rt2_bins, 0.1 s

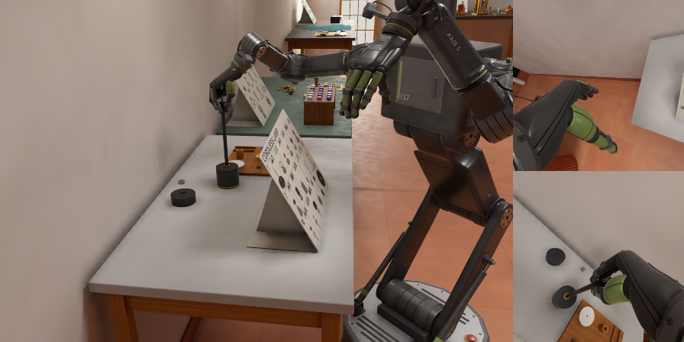R 490 -453 271, 1 1 -100, 82 -57 0, 1, tips 13 38 124, 24 55 125, 6 54 125, -10 41 58, -21 40 53. L 550 215 436, 0 0 -100, -100 0 0, 96, tips 15 12 123, 21 -106 124, 4 -106 125, -13 -107 122, -28 -104 102. Base. Camera 1267 873 708, -51 -76 -40, -82 57 -3

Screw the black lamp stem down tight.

0 128 128 129 128 127 124 255 126 122 130 129 131 129 128 129 129 128 127 129 128 128 129 128 128 128 128 128 128 0 128 128 128 128 128 128 128 128 128 128 128 128 128 128 128 128 128 128
